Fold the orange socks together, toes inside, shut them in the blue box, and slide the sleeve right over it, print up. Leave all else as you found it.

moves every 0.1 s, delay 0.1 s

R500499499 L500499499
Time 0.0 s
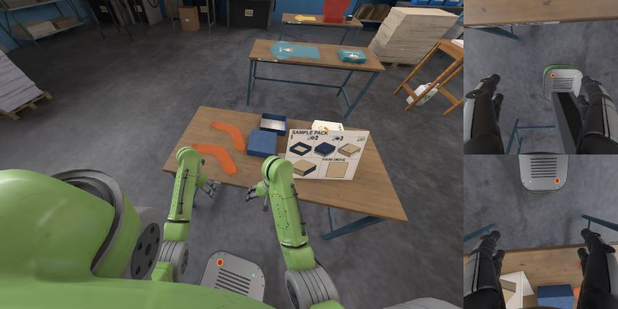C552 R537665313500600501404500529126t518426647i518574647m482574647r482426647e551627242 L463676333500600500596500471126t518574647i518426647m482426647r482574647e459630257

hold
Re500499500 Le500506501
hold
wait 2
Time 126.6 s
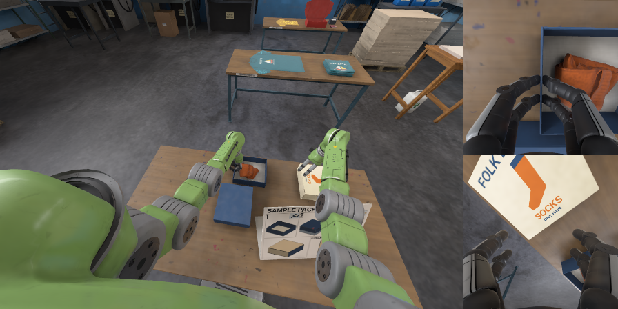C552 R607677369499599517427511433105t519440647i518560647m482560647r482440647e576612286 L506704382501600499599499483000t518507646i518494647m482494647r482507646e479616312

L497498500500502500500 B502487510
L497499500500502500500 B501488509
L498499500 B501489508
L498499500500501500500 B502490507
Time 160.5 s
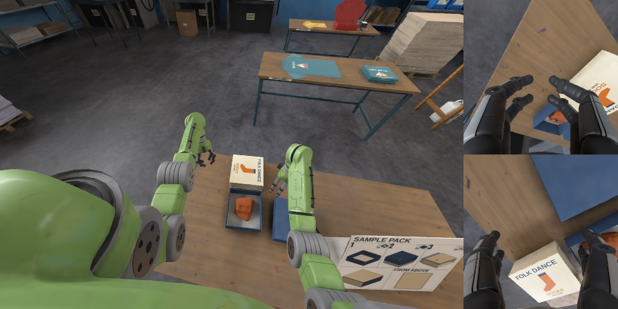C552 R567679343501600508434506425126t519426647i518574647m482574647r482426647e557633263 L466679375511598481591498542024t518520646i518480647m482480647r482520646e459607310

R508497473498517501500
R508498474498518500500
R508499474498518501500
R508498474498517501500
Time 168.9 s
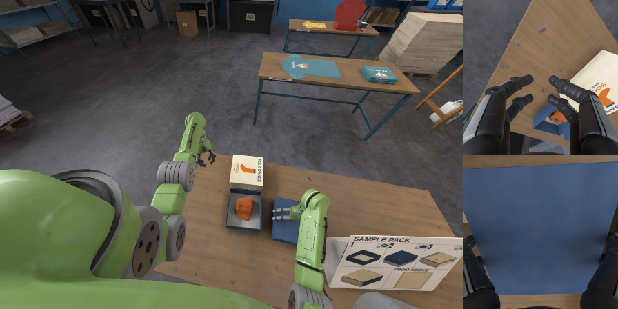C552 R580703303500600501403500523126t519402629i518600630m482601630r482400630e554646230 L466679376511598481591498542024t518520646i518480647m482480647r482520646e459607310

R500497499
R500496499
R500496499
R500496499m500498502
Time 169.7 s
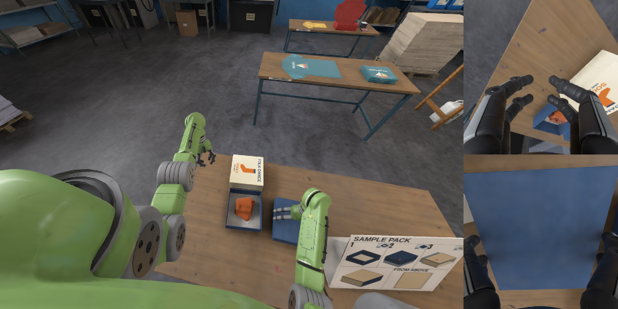C552 R579701302500600500403500523126t519405631i518597633m482598632r482404633e554645230 L466679376511598481591498542024t518520646i518480647m482480647r482520646e459607310

Ri500495503r500505503
Rm500495503
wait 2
R501495499t500501500i500497502m500497502r500503502
R501490499t500497498i500501499m500501499r500499499
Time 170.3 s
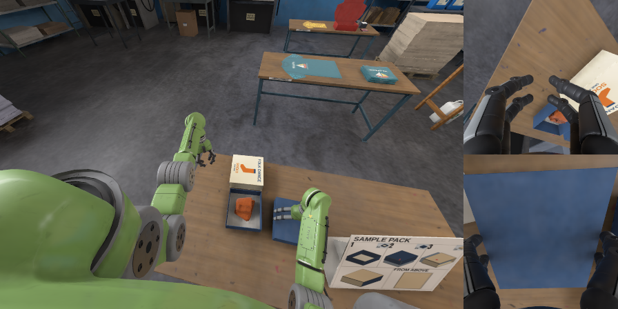C552 R579700302500600500403500523126t519406632i518595633m482595633r482405634e554645230 L466679376511598481591498542024t518520646i518480647m482480647r482520646e459607310

R501487499t500493495i500507495m500507495r500493495
R500486499t500492495i500509494m500509494r500491494
R500485500r500493495
R500487499
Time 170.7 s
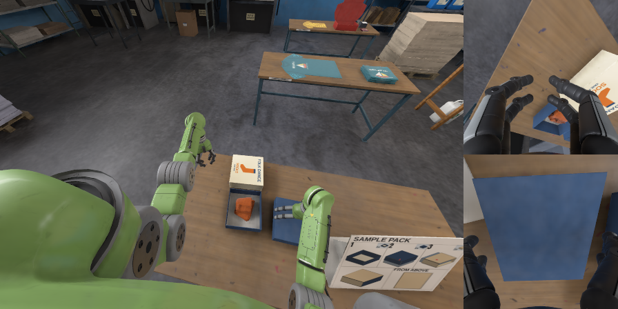C552 R580695302500600501403500523126t519401629i518599631m482600630r482401631e554645231 L466679376511598481591498542024t518520646i518480647m482480647r482520646e459607310

R500492499
hold
hold
hold
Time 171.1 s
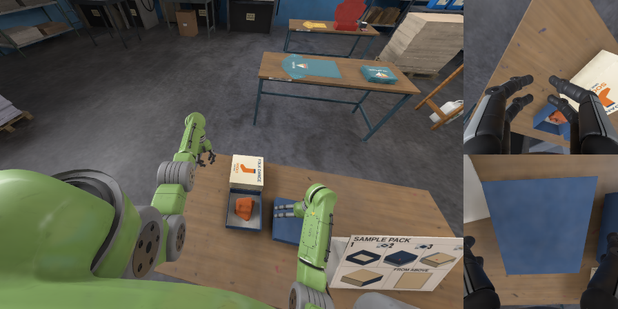C552 R580692302500600500403500523126t519399627i518602629m482603628r482399629e554644231 L466679376511598481591498542024t518520646i518480647m482480647r482520646e459607310

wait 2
Rt500504503i500496503m500496503r500503502
Rt500512510i500487510m500487510r500512509
Rt500521516i500478515m500478515r500521514
Rt500523516i500476515m500476515r500523515
Rm500482510r500517510
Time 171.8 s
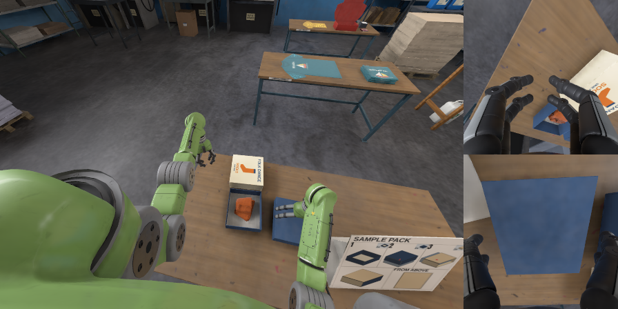C552 R580692303500600500403500523126t519406634i518595634m482596634r482405634e554644231 L466679376511598481591498542024t518520646i518480647m482480647r482520646e459607310

Rr500510505
hold
hold
R500499499500497500500i500499500
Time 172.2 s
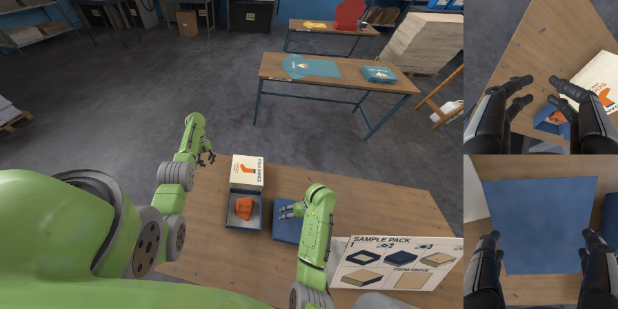C552 R580692303500600500403500523126t519426647i518575646m482575647r482425646e554644231 L466679376511598481591498542024t518520646i518480647m482480647r482520646e459607310

R500498498500495500500
R500498498500492499500
R500497498499489499500
R499497498499487498500
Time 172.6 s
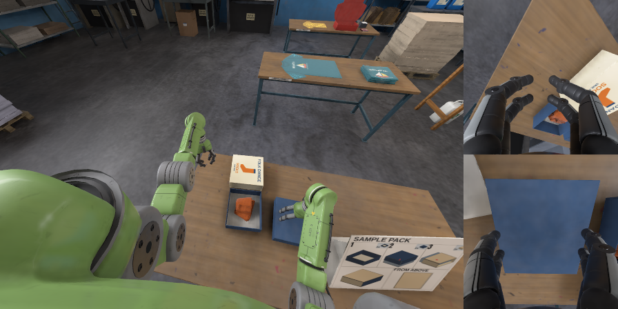C552 R580691302501600500401501515126t519426647i518574647m482574647r482426647e554644231 L466679376511598481591498542024t518520646i518480647m482480647r482520646e459607310

R499497497499485498500
R499497497499485499500
R499497497499485499500
R499498497499485498500
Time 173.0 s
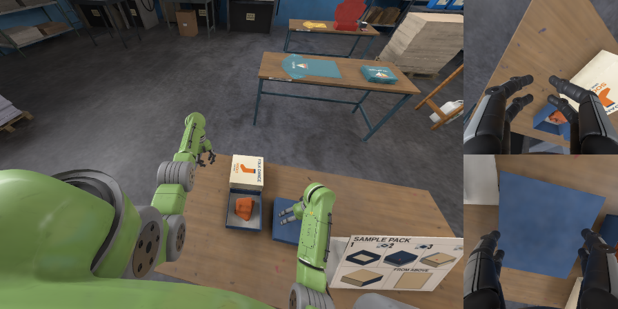C552 R579690302503600499400503494126t519426647i518574647m482574647r482426647e554643231 L466679376511598481591498542024t518520646i518480647m482480647r482520646e459607310

R499498496499485498500
R499498497500485498500
R499499496500485498500
R499500495500485498500
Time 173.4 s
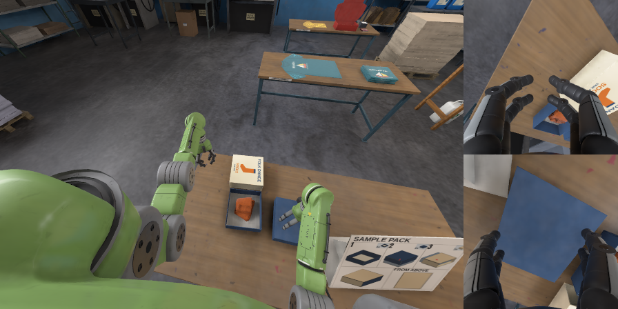C552 R579689301506600499404506471126t519426647i518574647m482574647r482426647e553642229 L466679376511598481591498542024t518520646i518480647m482480647r482520646e459607310

R499500495501485498500
R499500495502485498500
R499500493501485498500
R499500493501485498500
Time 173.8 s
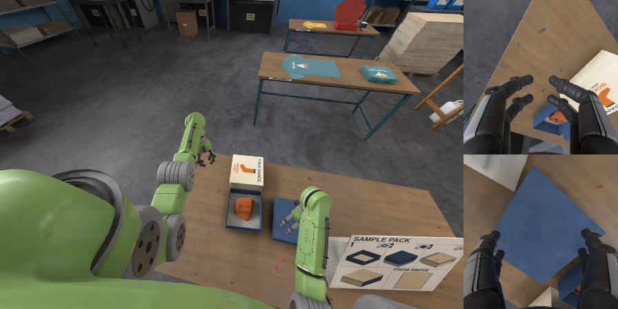C552 R579689300509600502414509451126t519426647i518574647m482574647r482426647e552642225 L466679376511598481591498542024t518520646i518480647m482480647r482520646e459607310

R499500493501485497500
R498500492501485497500
R498500492501486498500
R499500492501486498500
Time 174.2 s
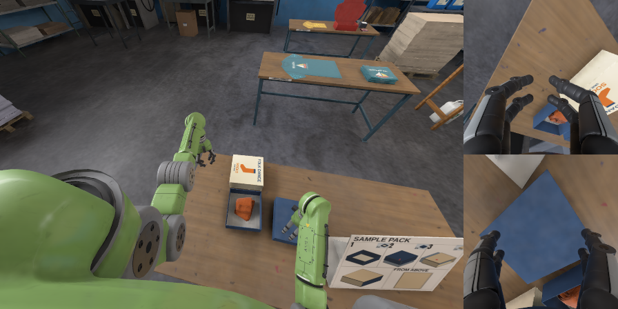C552 R578690297512599506428513432126t519426647i518574647m482574647r482426647e551642220 L466679376511598481591498542024t518520646i518480647m482480647r482520646e459607310

R500500493501485498500
R500501492501485498500
R499501493501485498500
R499501493501485498500
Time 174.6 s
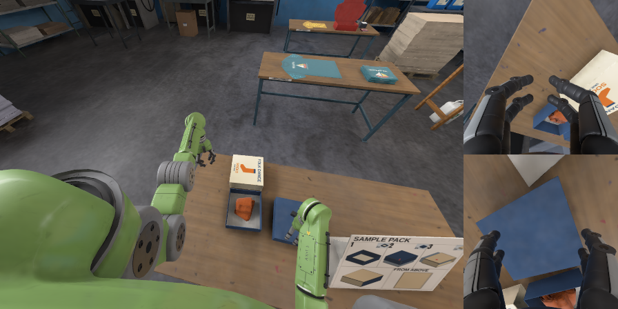C552 R578690295513599509442515420126t519426647i518574647m482574647r482426647e550641215 L466679376511598481591498542024t518520646i518480647m482480647r482520646e459607310

R499501494502485498500
R500501494501485497500
R500501496501485497500
R500502497501487498500
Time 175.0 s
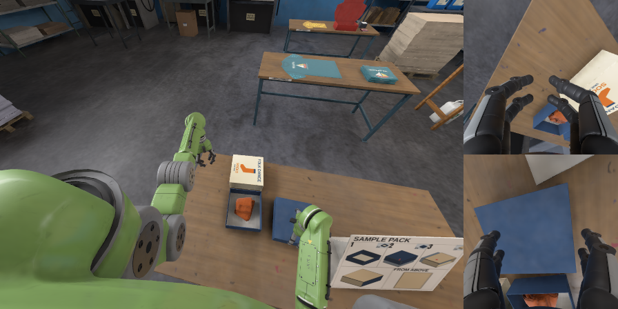C552 R578690293514598514465518408126t519426647i518574647m482574647r482426647e548640209 L466679376511598481591498542024t518520646i518480647m482480647r482520646e459607310

R500504498501489499500
R500509498501493499500
R500515498
R500514499
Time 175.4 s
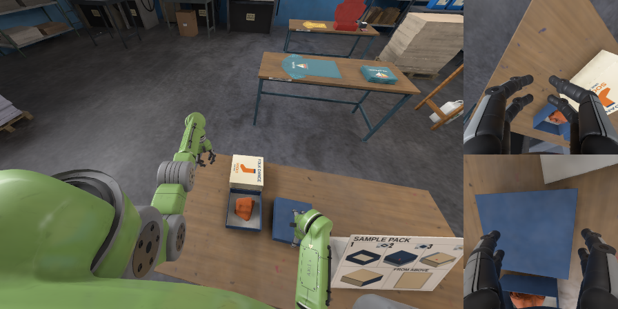C552 R577693292514597518481520404126t519426647i518574647m482574647r482426647e547640207 L466679376511598481591498542024t518520646i518480647m482480647r482520646e459607310

R500510499
R500505499
hold
hold
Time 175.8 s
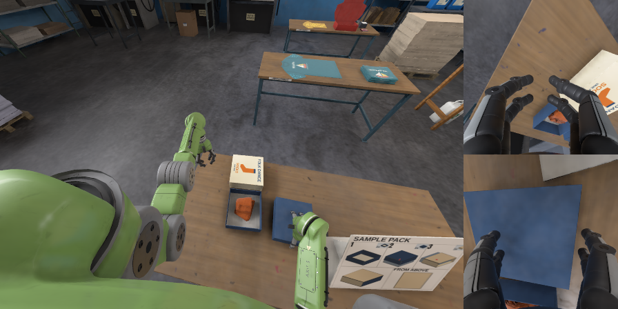C552 R577697292514597518481520404126t519426647i518574646m482574647r482426647e547641206 L466679376511598481591498542024t518520646i518480647m482480647r482520646e459607310

hold
R500499500 L502499498501502500500t500506500i500494500m500494500r500506500
R500499502 L505499497501505500500t500511500i500488500m500489500r500512500
R500500504 L509499496502508500500t500516500i500484500m500484500r500516500
R499500506 L511498496502510500500t500517500i500482500m500482500r500518500
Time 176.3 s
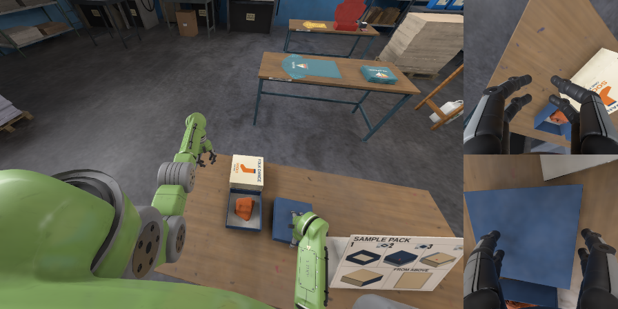C552 R577697293514597518481520404126t519426647i518574646m482574647r482426647e547641206 L467679375510598482592498539034t518525647i518476647m482475647r482525646e460608310

R500500507 L513498495502513500500t500518500i500481500m500481500r500518500
R501499508 L515498495503514500500t500518500i500481500m500481500r500519500
R501499508 L515499494503514500500t500518500i500481500m500481500r500519500
R501499508 L515498494503515500500t500516500i500483500m500483500r500518500
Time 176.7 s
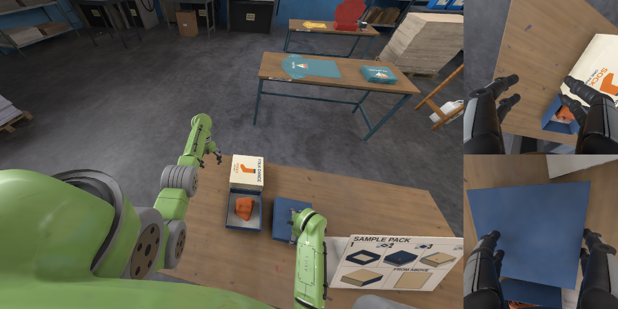C552 R577697296514597518481520404126t519426647i518574646m482574647r482426647e548642210 L473678374507598484598497521078t518548647i518453647m482453647r482546647e462609307

R501499508 L515498494503515499500
R501499508 L515499494503515499500i500494499
R501500507 L515499494503514500500
R502499508 L515499494503514500500
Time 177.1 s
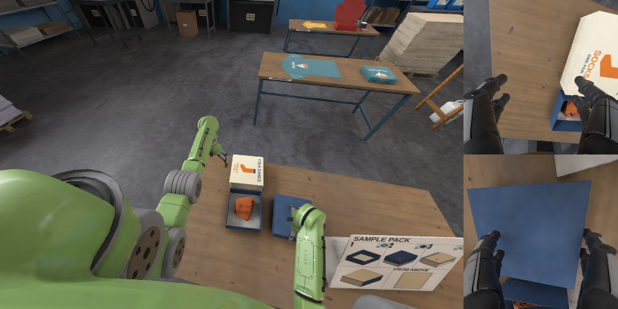C552 R578697300514597518481520404126t519426647i518574646m482574647r482426647e549642213 L479678372504599487600496499110t518563647i518437647m482437647r482563647e465611303

R502499507 L515499495503514500500
R502500508 L514500494503515500500
R501500508 L514499494503515499500
R501499507 L514500494503514499500
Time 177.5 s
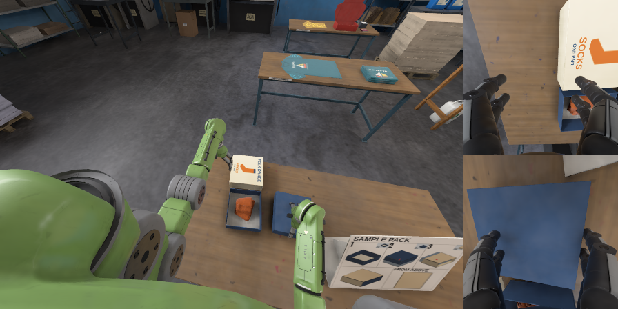C552 R578697303514597518481520404126t519426647i518574646m482574647r482426647e550643217 L486678370501600491597497477111t518564647i518436646m482437647r482564647e468613299

R502499507 L515499495503514500500
R502499508e501500505 L514499494503515500500e505509493
R501499508 L514499494503515499500
R501500508 L514500494503514499500
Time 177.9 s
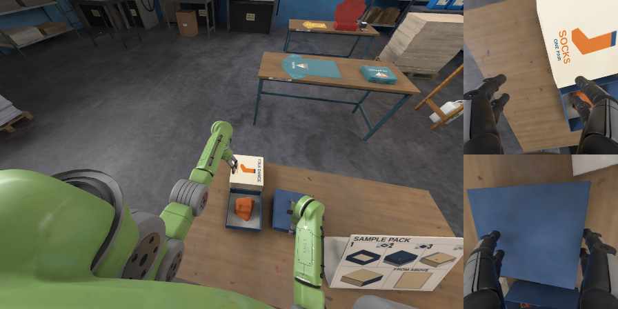C552 R579697307514597518481521404126t519426647i518574646m482574647r482426647e551643220 L492678368500600496590498456111t518564647i518436646m482437647r482564647e470616296

R502500509 L514499494503514500500
R501500508 L514499494502514500500
R502499508 L515499494501514500500
R502499508 L515500495500514500500
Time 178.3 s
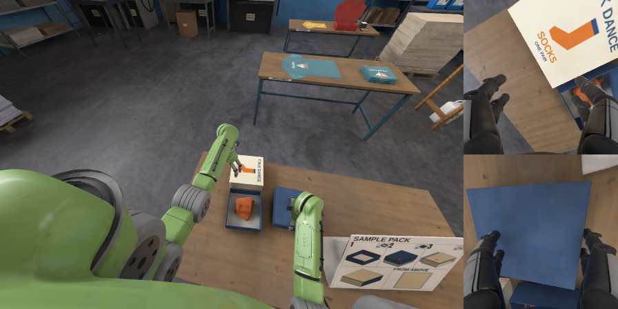C552 R580697311514597518481520404126t519426647i518575646m482574647r482426647e552643225 L498678366500600500578500438111t518564647i518436646m482437647r482564647e472618293

R502499508 L514500495500514500500
R502499509 L513500494500514499500
R502499508 L513500494500514499500
R501499508 L514501494500514500500
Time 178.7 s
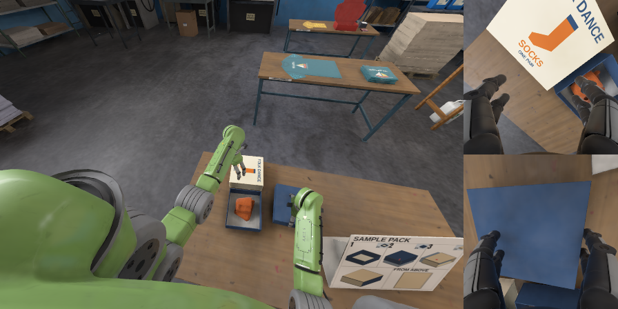C552 R581697315514597518481520404126t519426647i518575646m482574647r482426647e553643228 L505678364500600500563500422111t518564647i518436646m482437647r482564647e474619292

R501499508 L514501494500515500500
R502500508 L513500494500514500500
R502499508 L514500494500514500500
R501500508 L514501494500514500500
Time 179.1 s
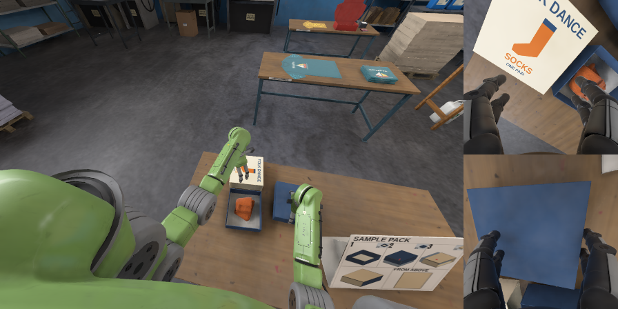C552 R582697319514597518481520404126t519426647i518575646m482574647r482426647e554643232 L511679362500600500545500411111t518564647i518436646m482437647r482564647e476619292

R502500508 L514501494500514499500
R502499508 L514501494500514499500
R502499508 L514501494500514500500
R502499508 L514501494500514500500
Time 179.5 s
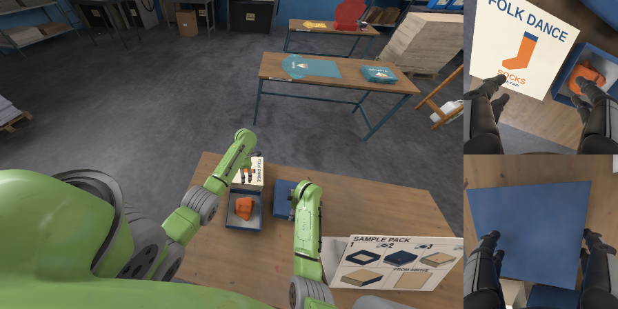C552 R583697323514597518481520404126t519426647i518574646m482574647r482426647e555643236 L517679359500600500525500403111t518564647i518436646m482437647r482564647e478619292

R502499508 L514502494500514500500
R502499508 L514502494500514500500
R502499508 L513501494500514500500
R503499509 L513502494500514499500
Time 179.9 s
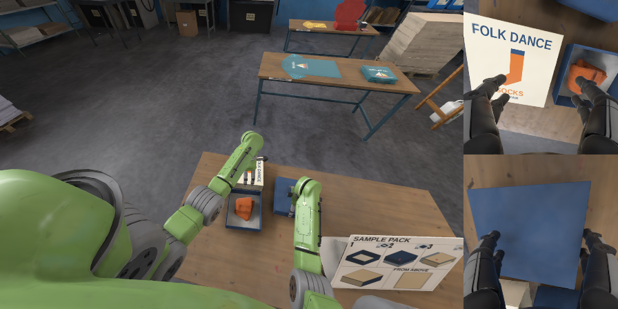C552 R583697326514597518481520404126t519426647i518575646m482574647r482426647e556643240 L523680357500600500504500400111t518564647i518436646m482437647r482564647e481620292

R503499508 L512502494500513499500
R502499507 L510501495500512500500
R501499505 L508501496500509500500
R501499503 L505501496500506500500
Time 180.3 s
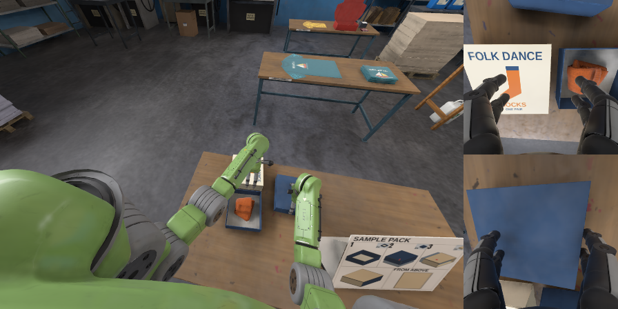C552 R585697330514597518481520404126t519426647i518574646m482574647r482426647e557642244 L529681355500600500484500401111t518564647i518436646m482437647r482564647e483620292

hold
L500499498
hold
hold
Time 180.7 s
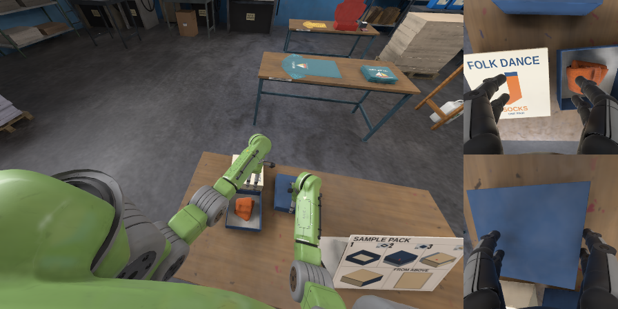C552 R585697331514597518481520404126t519426647i518574646m482574647r482426647e557642244 L530681354500600500479500402111t518564647i518436646m482437647r482564647e484620292

hold
hold
R499500500
L499500500
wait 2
L499499499
hold
R499497499t500505500i500494500m500494500r500505500 L500499498
R498492498t500510500m500490500 L503499498
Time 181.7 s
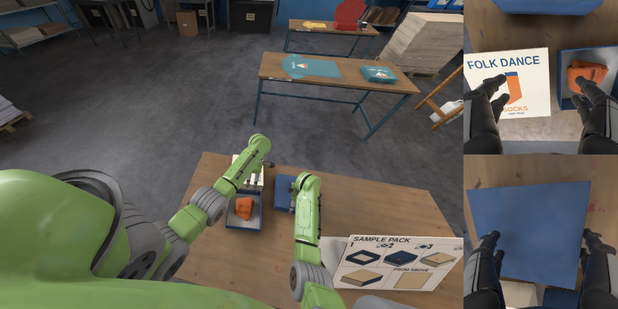C552 R585697331514597518481520404126t519426647i518574646m482574647r482426647e557642245 L530682354500600500479500402111t518564647i518436646m482437647r482564647e484620292

R498486498t500506500i500495500m500496500r500505500 L507500497
R499481498i500495500m500496500r500504500 L511500495
R500482498499500501500t500501499i500496500m500502500r500505500 L514500494
R501486498 L516501494
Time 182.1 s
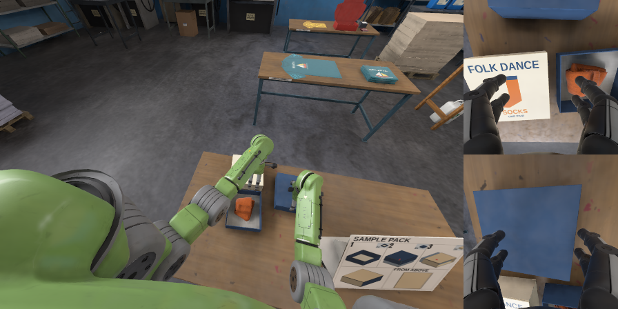C552 R585692331514597518481521404118t519434647i518567647m482568647r482433647e557641244 L533682353500600500479500402111t518564647i518436646m482437647r482564647e486619292

R505491500498500502500t499500500i500499500m500499500r500501500 L517501494e509501502
R513494501497500504500t500505502i500489502m500487502r500509502 L517501494
R520496502496500505500t500501500i500499500m500498500r500500499 L517502493500500499500
R526495503496500504500t500502500i500497500m500498500r500503500 L518503493500500498500
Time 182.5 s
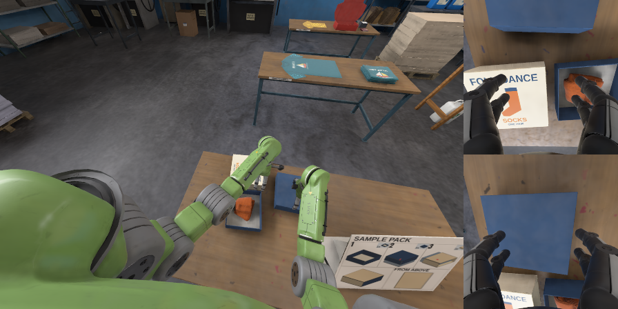C552 R587687331510598515481517403111t518435647i518563647m482565647r482437647e559640248 L541682351499600500479500402111t518564647i518436646m482437647r482564647e490619293

R529496502496501504500t500498499i500505499m500503499r500496499 L518505493
R531497502496501504500 L518506493500500498500
R530499502497500504500 L519506493500500498500
R528499502497500504500 L518507493500500498500
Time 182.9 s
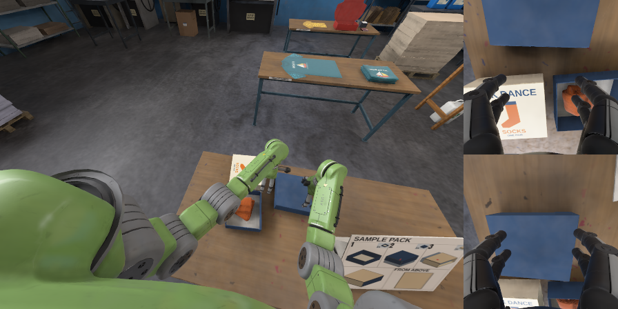C552 R599686332504600509479510403110t518436647i518563647m482564647r482437647e565636256 L549684348502600499479500402111t518564647i518436646m482437647r482564647e493618293

R527501503497500504500 L515508494500500498500
R527503503497500503500 L510510496500500498500
R524506502497500503500 L505511498500500498500
R517508502497500503500 L502512499
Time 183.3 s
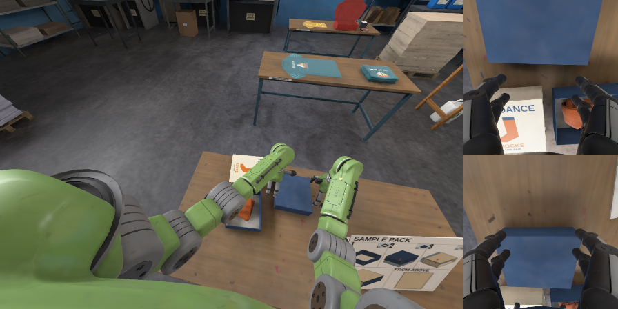C552 R610687333498600505479504402112t518436647i518564647m482564647r482437647e573631264 L555687346503600499479500402111t518564647i518436646m482437647r482564647e497618294

R509511501 L500514498
R502514499499500500500 L499515499
R499518498 L499516499500500499500
R499520499 L498517499
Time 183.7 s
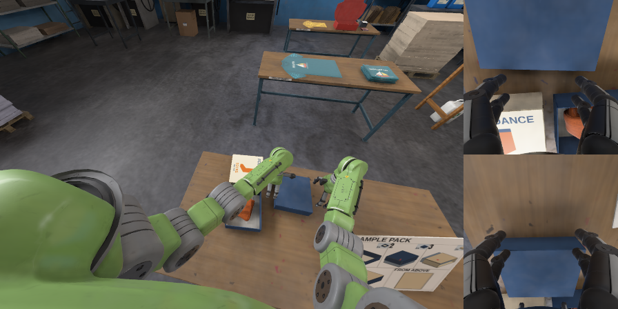C552 R617693334494600501479499402112t518436647i518564647m482564647r482437647e578629267 L557694346505600499479500402111t518564647i518436646m482437647r482564647e497619294

R499519500 L498515499
R498514499 L499510499
R498508499 L499505499
hold
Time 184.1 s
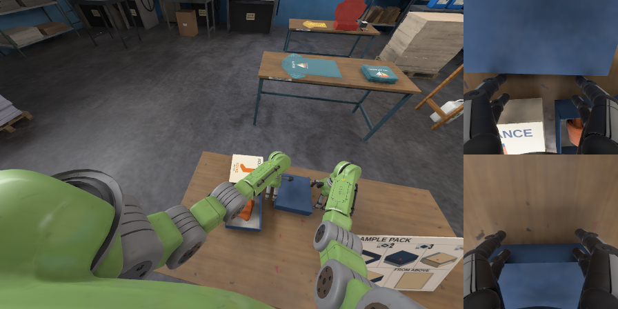C552 R617701334494600500479499402112t518436647i518564647m482564647r482437647e578630268 L557701346505600499479500402111t518564647i518436646m482437647r482564647e498620295

hold
L499499499
hold
hold
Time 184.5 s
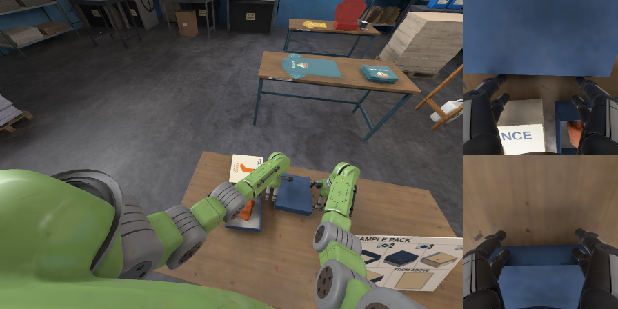C552 R617702334494600501479499402112t518436647i518564647m482564647r482437647e578631268 L557702346505600499479500402111t518564647i518436646m482437647r482564647e498620295

R499499500 L499500500
R498499500
R497499500 L500499499
R496499500 L501499498
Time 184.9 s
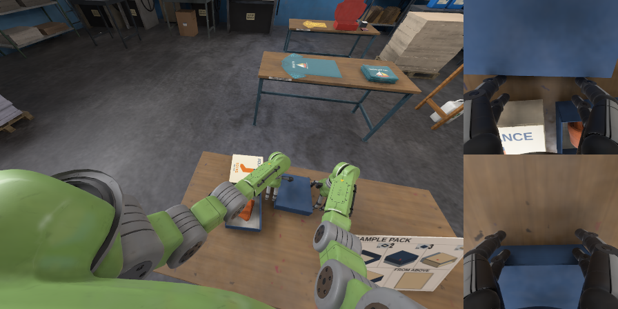C552 R616702334494600501479499402112t518436647i518564647m482564647r482437647e578631268 L557702346505600499479500402111t518564647i518436646m482437647r482564647e498620295

R496498500 L501499498
R496498499 L501499498
R496499500 L502499499
R496499500 L502499499
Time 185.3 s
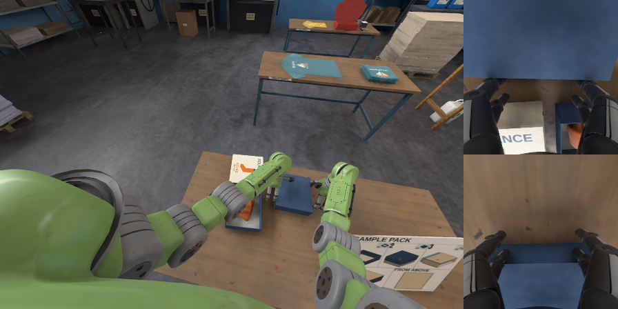C552 R615702334494600501479500402112t518436647i518564647m482564647r482436647e577631268 L558702346505600499479500402112t518564647i518436646m482437647r482564647e499620295

R496499500
hold
R496499500
Rr500499500 L502498499
hold
Rm500500499 Lt501501500
Rr500499499
hold
L501499498
Li500499501
L501498498
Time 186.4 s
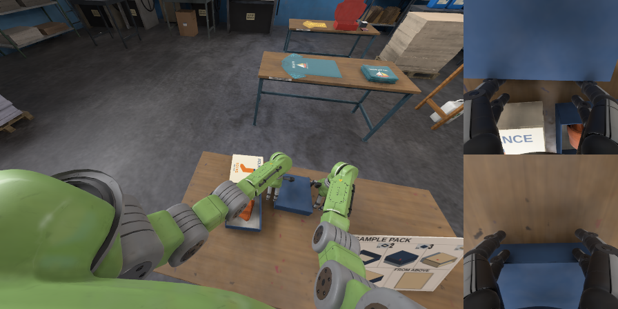C552 R615702334495600501479500402112t518436647i518564647m482564646r482436646e577631268 L558702346505600499479500402112t518564647i518436646m482437647r482564647e500619295

R496496500 L501496499
R496493500 L502493499
R496489500m500500501 L502488499t501501499
R496485499r500499500 L501483498i500499499
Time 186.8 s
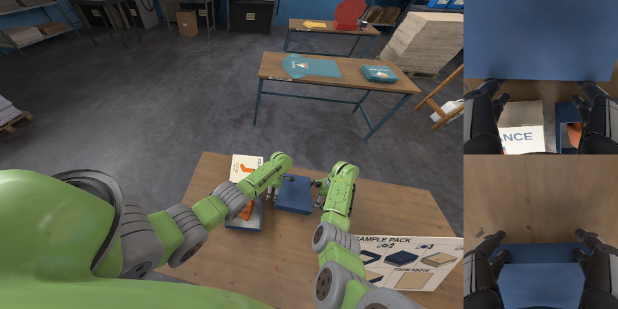C552 R615700334495600501479500402112t518436647i518564647m482564646r482436646e577631267 L558700346505600499479500402112t518564647i518436647m482437647r482564647e499619295

R496483499m500500501 L501481498
R496481500 L502480498
R496480500r500499500 L501479499
R496481499 L501479499t501501500
